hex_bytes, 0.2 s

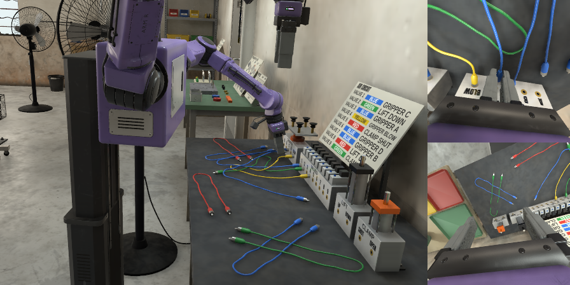R 159 83 906, 0 100 0, 8 0 100, 94. L 294 496 1531, 27 96 3, -8 0 100, 12. Base. Camera 541, 2 30 95, 100 -5 0

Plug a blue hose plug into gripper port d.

800800800800800800000800800800800800800FEF800800800
